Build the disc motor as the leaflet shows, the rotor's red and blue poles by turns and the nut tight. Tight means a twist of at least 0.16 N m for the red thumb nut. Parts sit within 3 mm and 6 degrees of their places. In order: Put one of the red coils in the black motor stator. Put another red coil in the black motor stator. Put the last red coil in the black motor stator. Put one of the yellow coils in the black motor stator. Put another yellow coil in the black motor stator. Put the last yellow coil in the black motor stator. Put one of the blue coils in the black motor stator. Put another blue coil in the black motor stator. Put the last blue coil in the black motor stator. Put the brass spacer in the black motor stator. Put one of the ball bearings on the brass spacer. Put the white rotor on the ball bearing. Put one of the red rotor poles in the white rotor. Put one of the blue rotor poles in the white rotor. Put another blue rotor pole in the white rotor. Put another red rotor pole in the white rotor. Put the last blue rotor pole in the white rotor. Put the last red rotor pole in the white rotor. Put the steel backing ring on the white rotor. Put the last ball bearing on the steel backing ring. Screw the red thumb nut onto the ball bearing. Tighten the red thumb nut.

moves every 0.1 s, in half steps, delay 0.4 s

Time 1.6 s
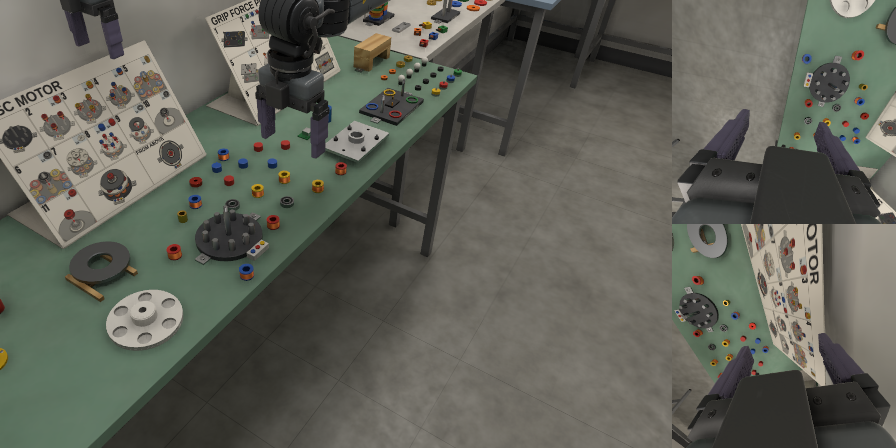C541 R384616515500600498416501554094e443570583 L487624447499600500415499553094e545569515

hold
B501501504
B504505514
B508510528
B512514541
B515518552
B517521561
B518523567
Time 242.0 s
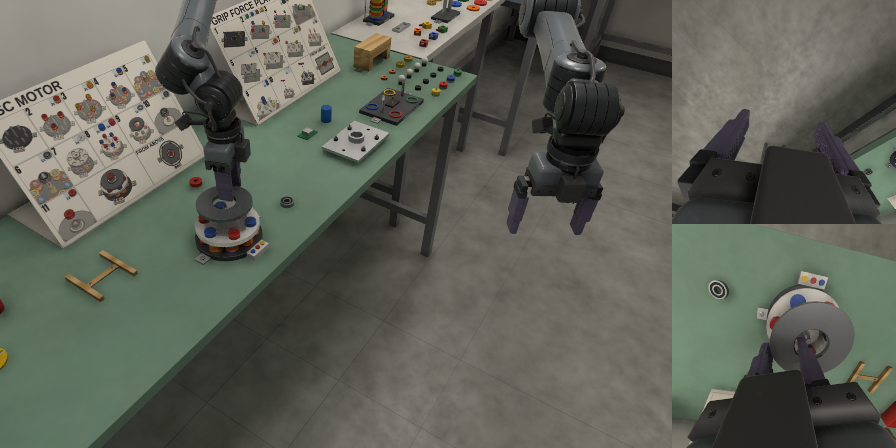C541 R451672472501600501481501402037e437584544 L591643417499600500400499499094e602587507

R500508498
R500506498
R500504498
hold
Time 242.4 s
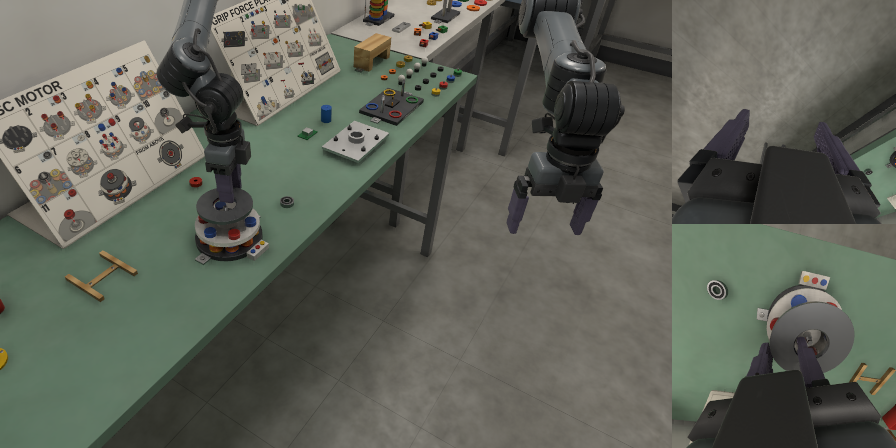C541 R451674472501600501481502402037e437585544 L591643417499600500400499499094e602587507

hold
hold
R500498500
R500498502
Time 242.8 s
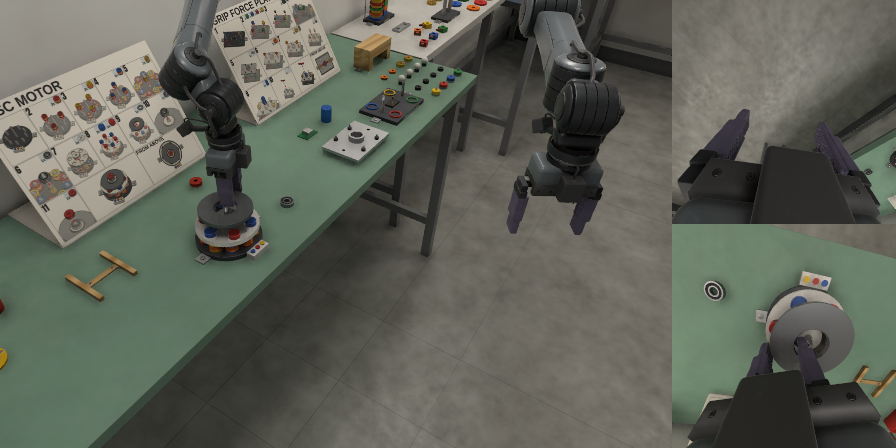C541 R451676472501600501481502402037e438585543 L591643417499600500400499499094e602587507

R498502502
R498504500
R498502498
R500502498
hold
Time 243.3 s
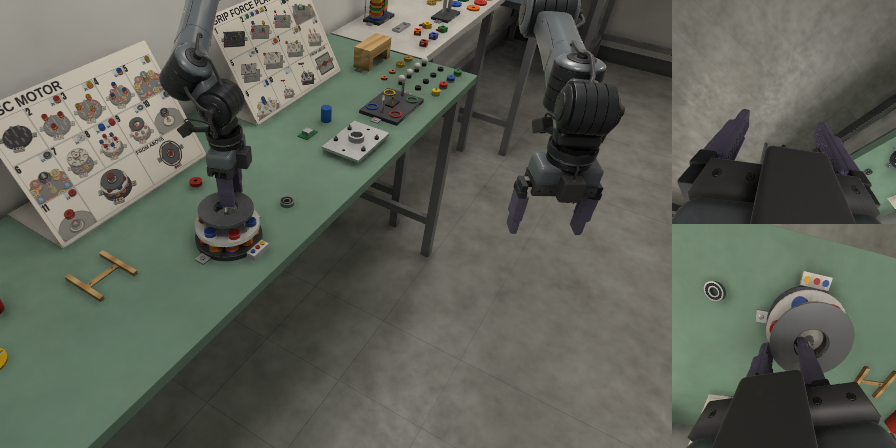C541 R451676473501600501481501402037e438585544 L591643417499600500400499499094e602587507

hold
hold
R498498498
R498502498
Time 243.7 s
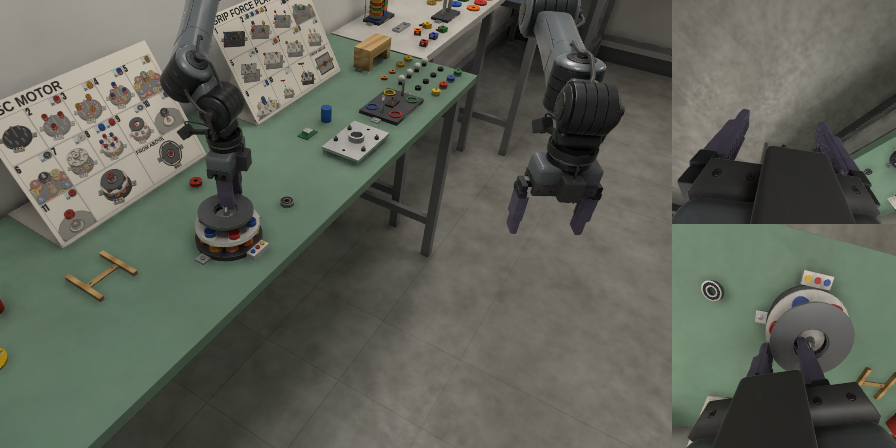C541 R451677473501600501481501402037e438585544 L591643417499600500400499499094e602587507

hold
R500500498
hold
R500498498
hold
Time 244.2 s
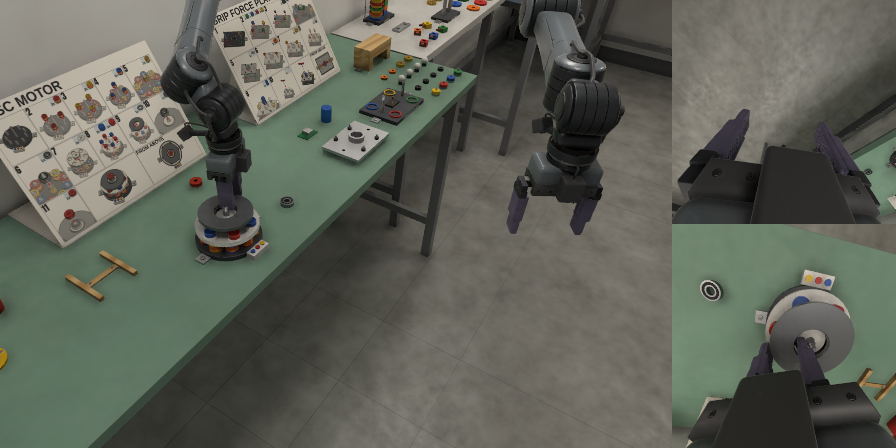C541 R451678473501600501481502402037e438585544 L591643417499600500400499499094e602587507

R500498500
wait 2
R498498498
R498502498500498500514
R500500498500498500504
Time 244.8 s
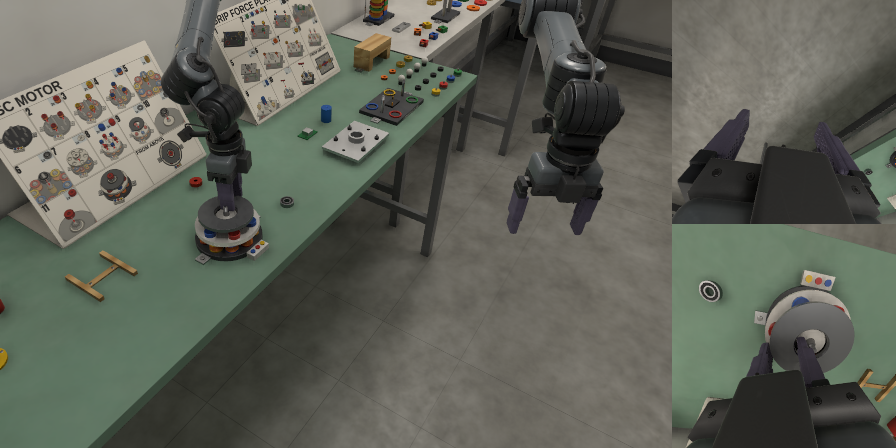C541 R451679473501600501481501402037e438585544 L591643417499600500400499499094e602587507

hold
hold
R498498500
R498500498498502500500
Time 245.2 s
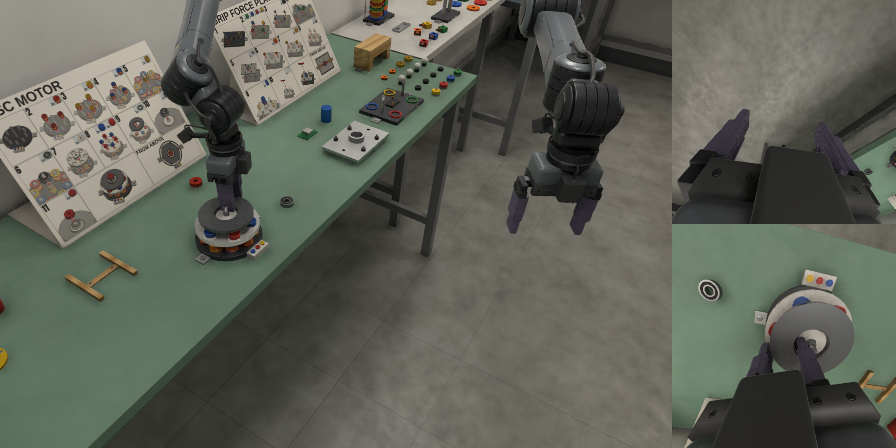C541 R451679473501600502482502402037e438585543 L591643417499600500400499499094e602587507

hold
hold
R500500500
hold
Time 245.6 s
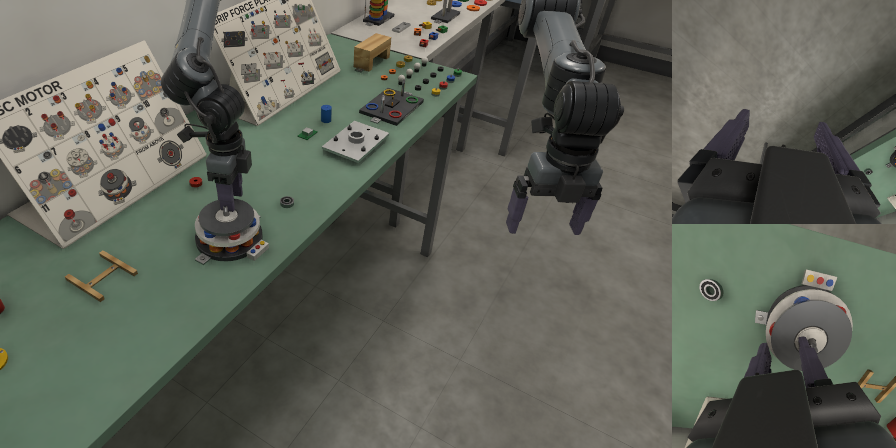C541 R451679473501600501482501402041e438585543 L590643417499600500400499499094e602587507

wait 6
R500498504
R500496506
R500490506
R500486506
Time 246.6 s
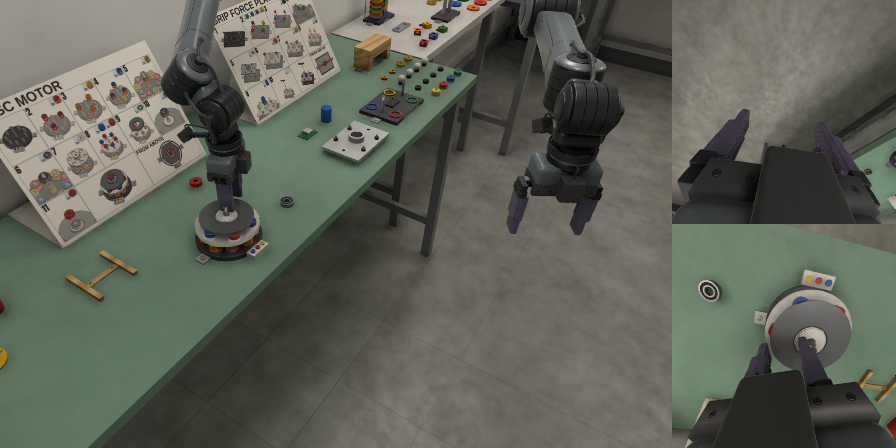C541 R451679473501600501482501402041e438585543 L591643417499600500400499499094e602587507

R502484508
R505484510
R504492508
R502498502
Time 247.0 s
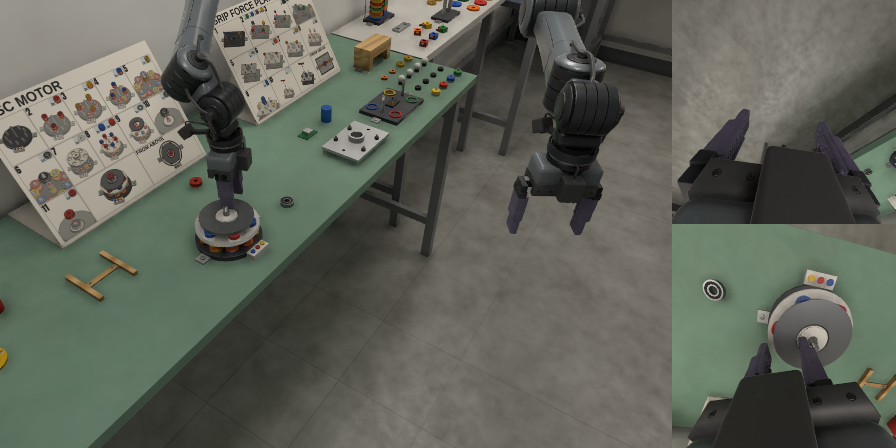C541 R451677474501600501481501402041e437584545 L591643417499600500400499499094e602587507

R500500500
hold
R502500502
R510498507500494500500
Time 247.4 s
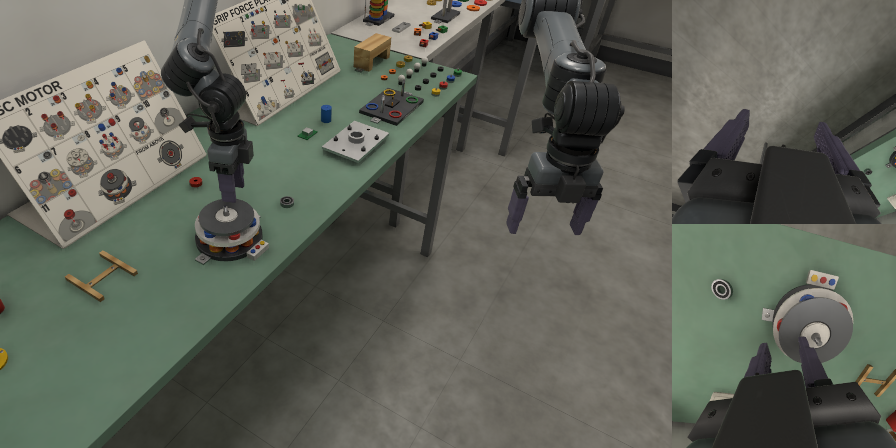C541 R452675475501600501482501402041e437584546 L590643417499600500400499499094e602587507

R523498515500488500505
R538496524500482500500
R548496529500478500500
R552498533500474500500
R554502535500470498500e505504522
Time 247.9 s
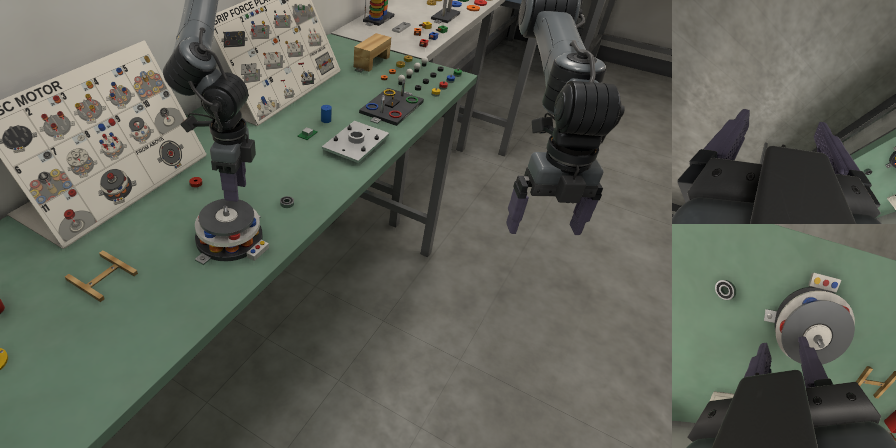C541 R454674477501600501486501401041e437584548 L590643417499600500400499499094e602587507

R555506539500470498500
R555510541500470500500
R550520537500472500500
R542530531500476500500
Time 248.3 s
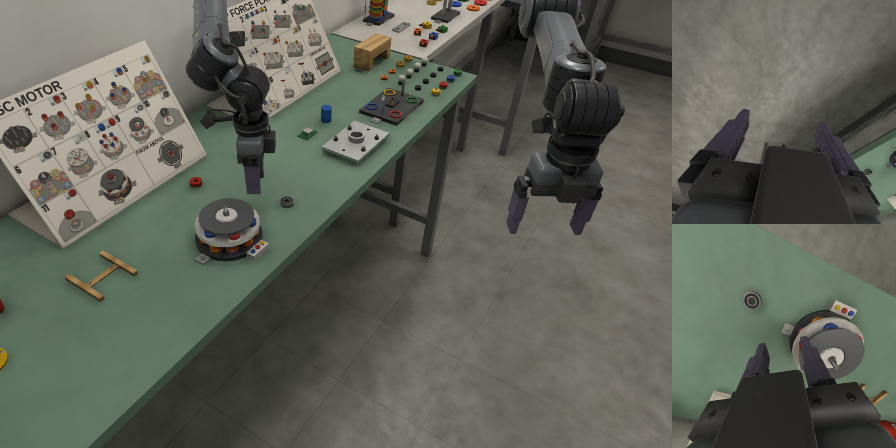C541 R466674484501600501506501400046e437585552 L590643417499600500400499499094e602587507

R527542520500484500500
R510546507
R502538502500498500500
R498528500
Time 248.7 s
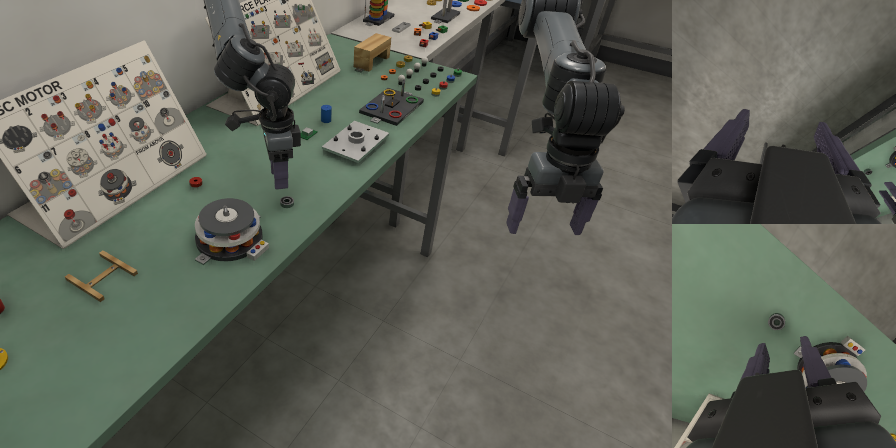C541 R477678492501600502527501404046e438585555 L591642417499600500400499499094e602587507

R498514500
hold
R500500500
hold
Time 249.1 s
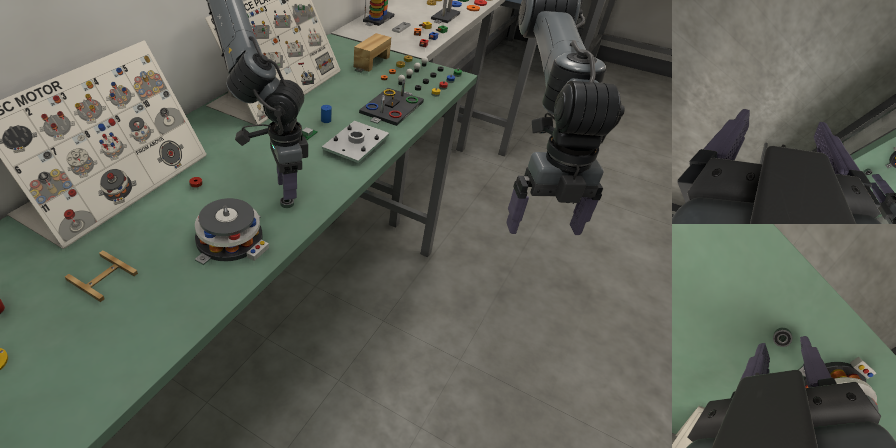C541 R478687493501600502530502405046e439586553 L591643417499600500400499499094e602587507

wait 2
R500504502
R500510504
R500516504
R500520502
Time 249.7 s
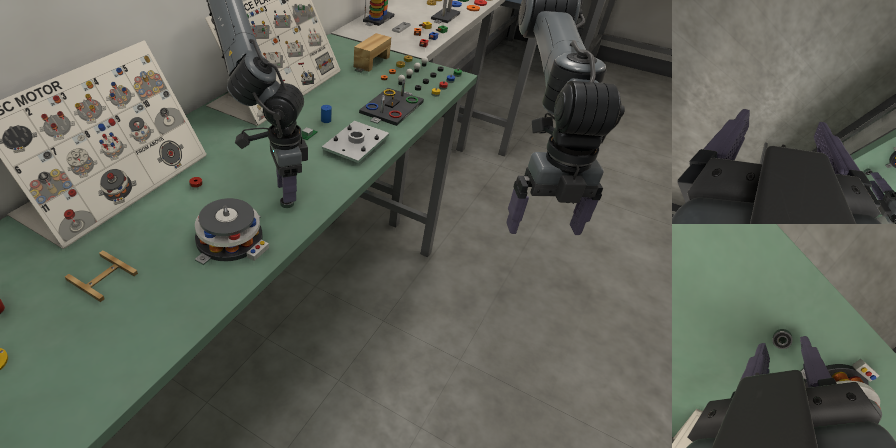C541 R478687493501600502530501405046e439586553 L590643417499600500400499499094e602587507

R498520502
R498518502
R500514502
R502508500
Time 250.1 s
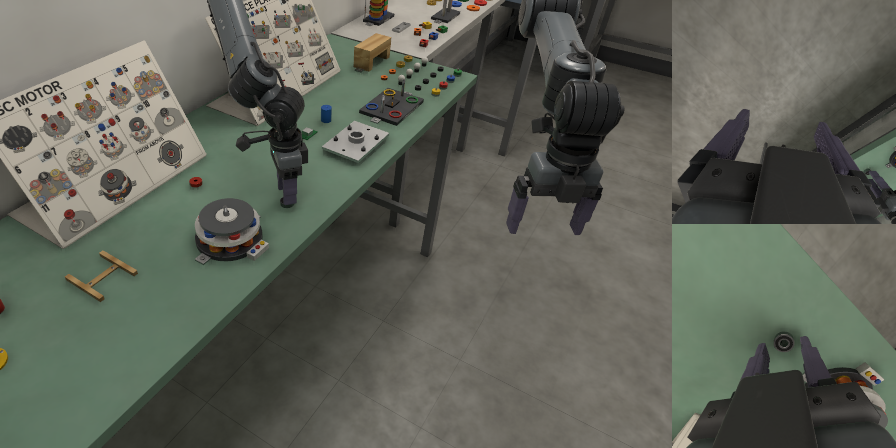C541 R478691494501600502530502405046e439586553 L590643417499600500400499499094e602587507

hold
hold
R500500498500500500480
hold
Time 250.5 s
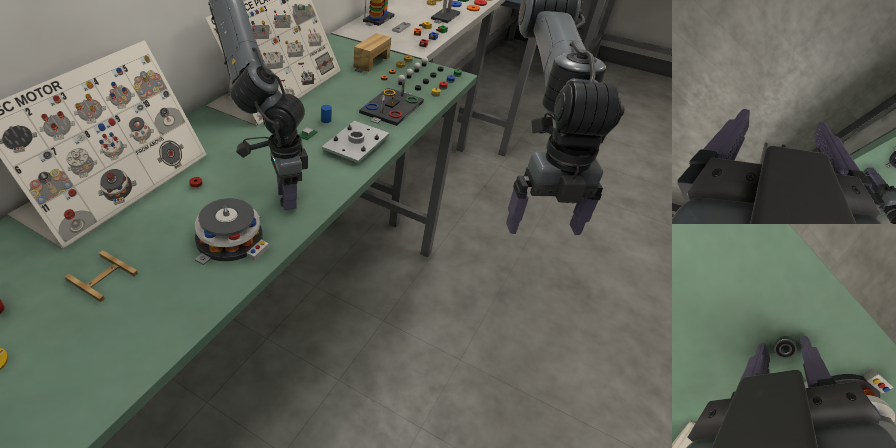C541 R478694494501600502530502405046e440586552 L591643417499600500400499499094e602587507

R500500500
hold
hold
hold
hold
